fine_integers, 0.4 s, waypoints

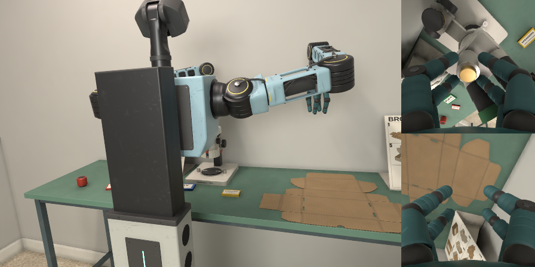R 440 -466 1099, 0 0 -100, 96 27 0, 40, tips 19 -28 131, 19 28 131, -19 28 131, -19 -28 131. L 498 -3 1063, 1 0 -100, -79 -61 -1, 24, tips 19 20 131, 19 -20 131, -19 -20 131, -19 20 131. Base. Camera -748 -400 1262, 92 33 -20, 32 -94 -7
44025,-46588,109923,18989,25010,12,3974,1875,-2803,13136,1857,2791,13113,-1857,2817,13119,-1857,-2829,13112,49827,-302,106258,-28158,13776,-182,2429,1874,2040,13102,1857,-2009,13121,-1857,-2018,13087,-1857,2016,13116,0,0,0

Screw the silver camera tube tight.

44037,-46603,109882,18993,25009,7,3999,1879,-2806,13139,1857,2863,13134,-1857,2804,13163,-1857,-2811,13107,49901,-383,106285,-30464,7401,-131,1355,1874,1540,13102,1857,-1509,13121,-1857,-1472,13088,-1857,1516,13116,15,-38,-2
